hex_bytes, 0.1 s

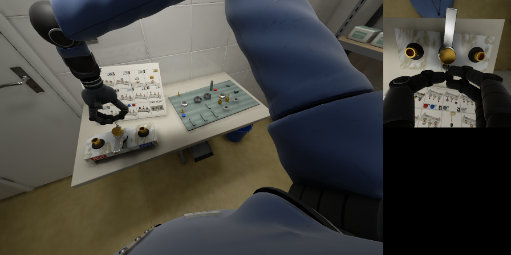R -352 435 408, -6 100 -2, -94 -6 -32, 2, tips 0 -14 157, 15 11 159, -15 9 159. Base. Camera 590, 0 77 64, 100 0 0

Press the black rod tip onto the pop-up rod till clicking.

80B7FD7DD800800800FFF800800800800800800800800800800800800
